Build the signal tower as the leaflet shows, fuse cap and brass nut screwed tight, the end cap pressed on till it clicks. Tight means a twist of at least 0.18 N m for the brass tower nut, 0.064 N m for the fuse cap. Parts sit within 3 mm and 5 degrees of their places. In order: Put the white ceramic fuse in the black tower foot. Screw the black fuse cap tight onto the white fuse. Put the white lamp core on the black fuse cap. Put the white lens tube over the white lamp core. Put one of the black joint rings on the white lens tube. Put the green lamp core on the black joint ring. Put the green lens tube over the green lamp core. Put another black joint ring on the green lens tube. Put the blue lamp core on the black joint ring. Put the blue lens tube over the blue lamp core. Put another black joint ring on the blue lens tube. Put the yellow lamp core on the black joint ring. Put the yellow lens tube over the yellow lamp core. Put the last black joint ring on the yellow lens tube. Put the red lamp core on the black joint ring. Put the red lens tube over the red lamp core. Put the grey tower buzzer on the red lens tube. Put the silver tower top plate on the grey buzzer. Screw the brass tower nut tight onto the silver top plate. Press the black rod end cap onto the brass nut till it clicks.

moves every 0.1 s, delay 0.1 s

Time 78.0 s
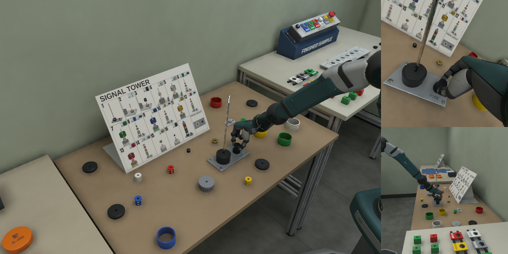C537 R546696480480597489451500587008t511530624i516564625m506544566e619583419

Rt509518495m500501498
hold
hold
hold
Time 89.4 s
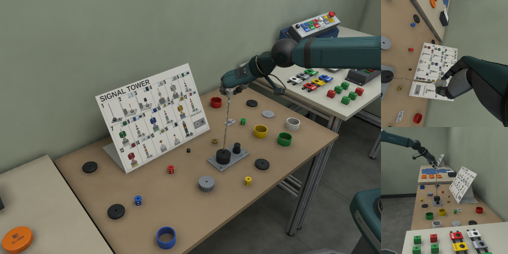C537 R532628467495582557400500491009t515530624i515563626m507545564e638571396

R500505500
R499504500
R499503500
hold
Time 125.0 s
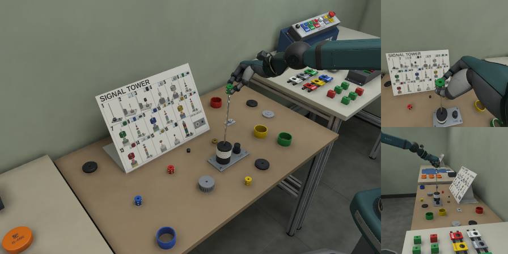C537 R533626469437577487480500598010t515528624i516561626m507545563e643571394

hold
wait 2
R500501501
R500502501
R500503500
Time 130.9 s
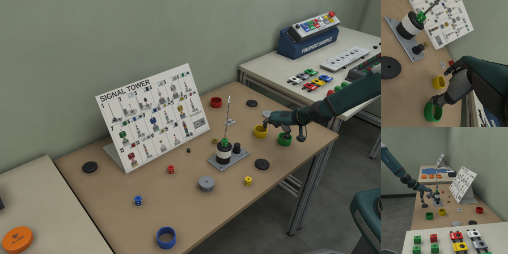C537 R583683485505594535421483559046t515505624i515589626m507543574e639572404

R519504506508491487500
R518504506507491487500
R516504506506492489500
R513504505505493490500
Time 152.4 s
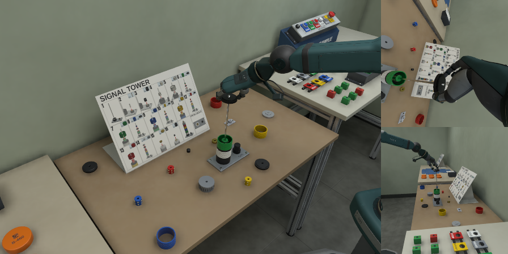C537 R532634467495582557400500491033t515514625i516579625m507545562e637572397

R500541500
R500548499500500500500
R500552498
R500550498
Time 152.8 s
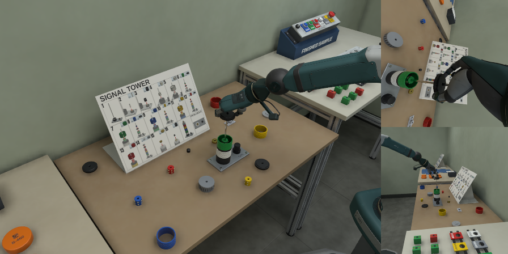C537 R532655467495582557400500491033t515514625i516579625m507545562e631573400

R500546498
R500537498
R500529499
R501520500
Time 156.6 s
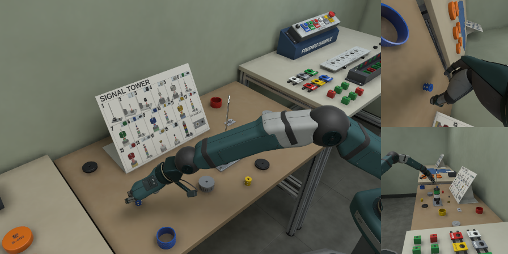C537 R460688411470582549415500448047t516504625i515589626m507543574e580608395

R495518507t500510500i500490500
R495521509500501500500t500509500i500495500
R495521509500501500500t500507500i500495500
R496519508500501500500t500499499
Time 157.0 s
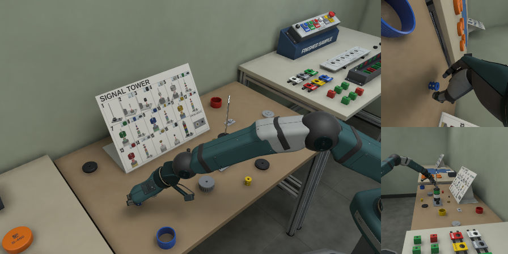C537 R459696414471582549414501449029t516517625i515577626m507543574e577613396

R497514506t500504499i501490499m500500498
R497509504t500501499i500497499m499500500
R499505502t500508499i500493499m500500498
R500502501t499501500i499503500m500500501
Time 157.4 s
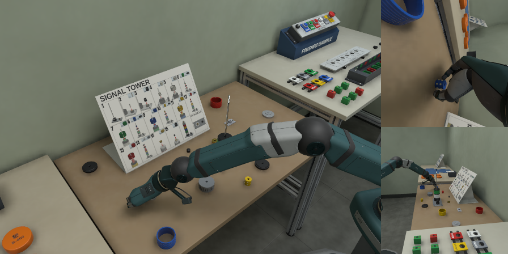C537 R457702416472582550414501450022t516520624i516570625m506543574e575618398

hold
hold
Rt500503500i500496500
Ri500496500
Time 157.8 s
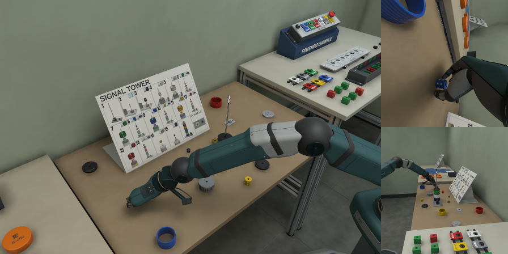C537 R457702416472582550414501450022t515521624i515572625m506543574e574618398

Ri500496500
Rt500503500i500496500
Rt500503500i500496500
Ri500496500
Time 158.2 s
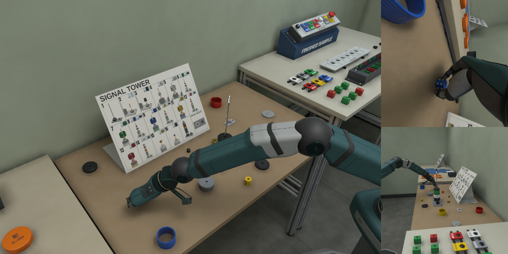C537 R457702416472582550414501450015t515525624i515567625m506543574e574618398

Rt500503500i500496500
Rt500503500i500496500
Rt500503500i500496500
Rt500502500i500497499
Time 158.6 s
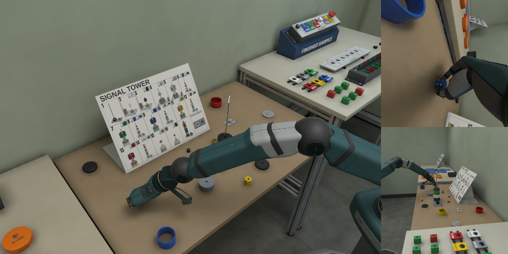C537 R457702416472582550414501450011t515527624i515563626m506543574e574618398

Rt500507498i501492497m500500498
Rt501513497i502488496m500500497
R500498500t501514496i502488496m500500497
R500491500t501514496i502488496m500500497
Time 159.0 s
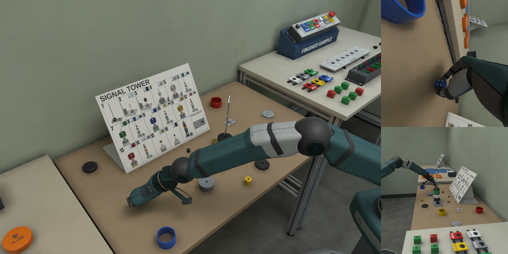C537 R457702416472582550414501450010t515528624i515561625m507543572e574618398

R500482501m500500497
R505472504500501500500m500500497
R511465508499502500500m500500497
R518459512500503500500
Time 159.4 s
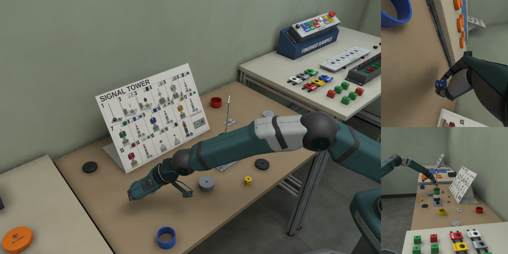C537 R459691418472582550413500451009t515529624i516562625m507544568e579611398

R523458515500503500500m500500497
R526458517500503500500
R527458519500503499500m500500497
R528460520500504499500
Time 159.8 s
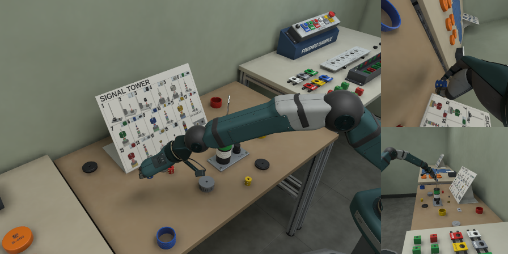C537 R470672425474582551411500455009t515529624i516562625m507544565e590596399

R529462521500504500500
R530462521500504500500t502513496m500501498
R531463522500505499500
R531464522500505499500
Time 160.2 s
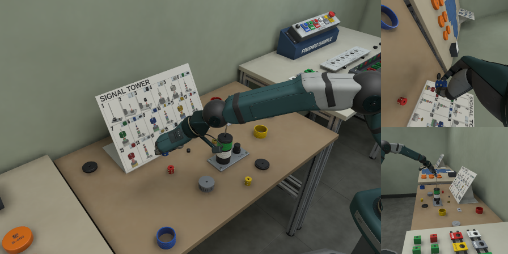C537 R482658432476582553409500460009t515529624i516562625m507544563e600588400

R531464522500505499500
R530463522500505499500
R529463522500505499500
R528464523500506500500
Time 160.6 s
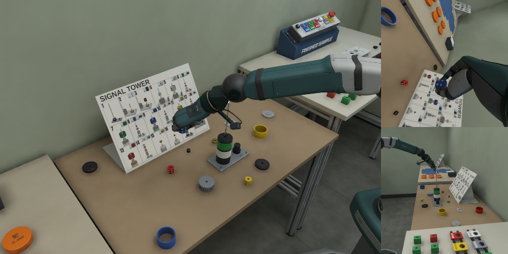C537 R497640442481582554406500467010t515529624i516562625m507545563e616578399

R529464525500506500500
R531466525500506499500
R533469526500507499500
R534472528500507500500
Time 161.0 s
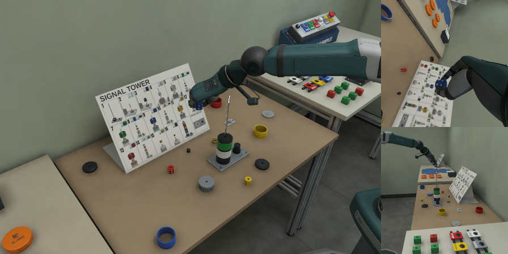C537 R508627451485582555403500474010t515529624i516562625m507545563e624575399

R536475529500507500500
R536485527500507499500
R534496525500507499500
R528507521500506500500
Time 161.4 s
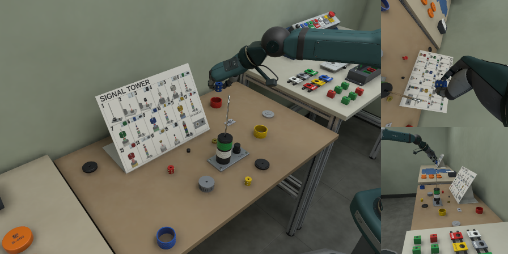C537 R523618461491582557401500485010t515529624i516562625m507545563e633572397

R522514516500505500500
R513515510
R506513505
R502508502
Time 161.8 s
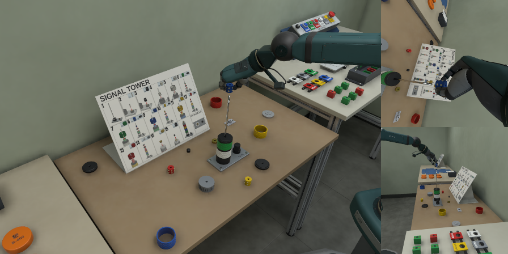C537 R531624467495582557400500491010t515529624i516562625m507545563e638571396

R501503501500500500500
hold
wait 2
R500501500
R500503500
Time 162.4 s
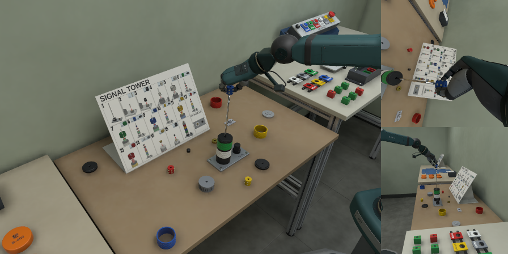C537 R532625467495582557400500491010t515529624i516562625m507545563e638571396

R500505500
R500505500
R500505500
R500505500
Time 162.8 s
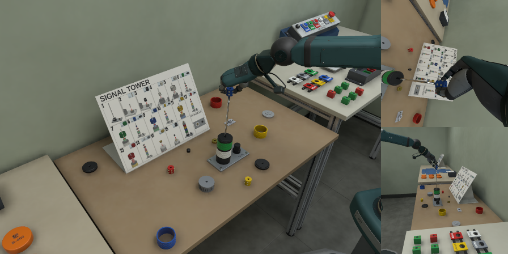C537 R532627467495582557400500491010t515529624i516562625m507545563e638571396

R499505500
R499505500
R500506500
R501505500
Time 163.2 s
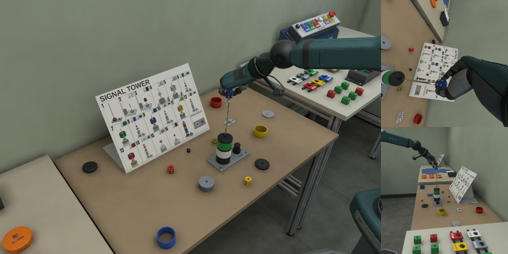C537 R531629467495582557400500491010t515529624i516562625m507545563e637572397

hold
hold
hold
R500508500
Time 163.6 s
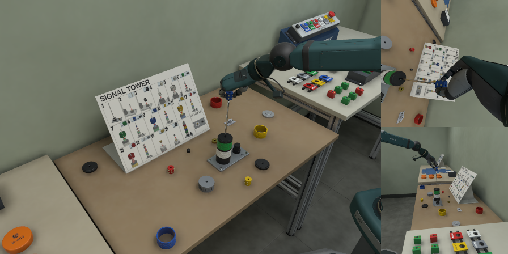C537 R532630467495582557400500491010t515529624i516562625m507545563e637572397

R500518500
R500529500
R500536500
R501542500
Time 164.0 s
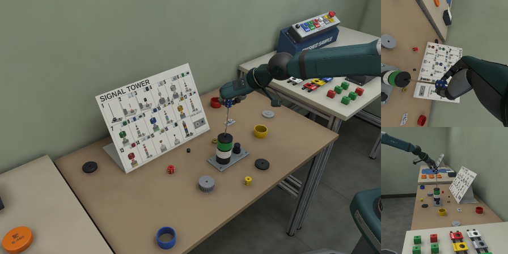C537 R532640467495582557400500491010t515529624i516562625m507545563e636572397

R501546500
R501545500
R501542499
R501535499
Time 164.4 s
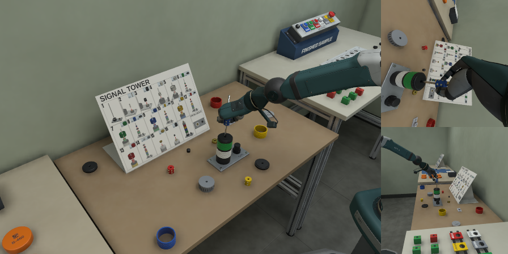C537 R532661467495582557400500491009t516529623i515562625m507545563e629574402

R501528499
R500520499
R500513498
R500507499
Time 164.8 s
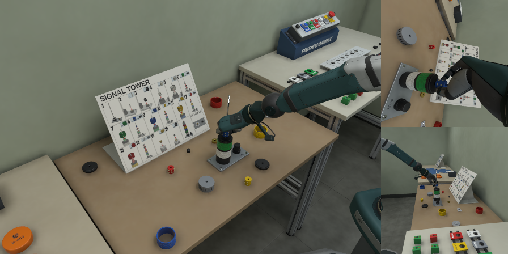C537 R532670467495582557400500491009t515530623i515562625m507545563e626575404

hold
hold
hold
R501499499t501506499i501493499
R501498498t500501500i500499500
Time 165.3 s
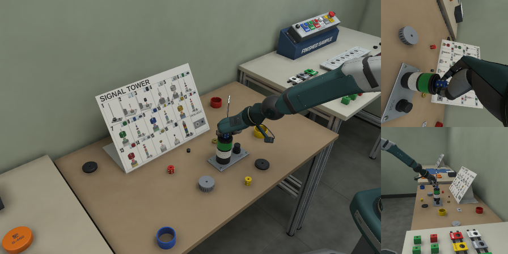C537 R532671467495582557400500491009t515529623i515562625m507545563e625576404

R500498497t500498500i500502500
R500498496t500496500i500503500
R500496492500499500500t500489500i500511500m500500502
R499495486500497500500t500477501i500524500m500499507
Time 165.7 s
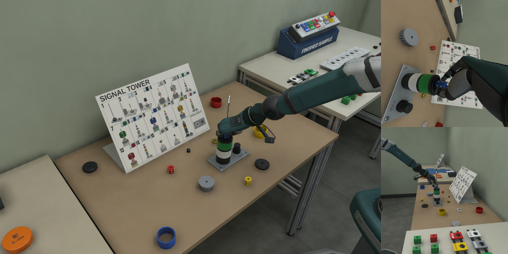C537 R532671465495582557400500490014t515527624i515566625m507545563e625575404

R495496476500495500500t500480501m500498508
R490497466500493500500m500499507
R484500459500491500500m499500505
R481503454500490499500
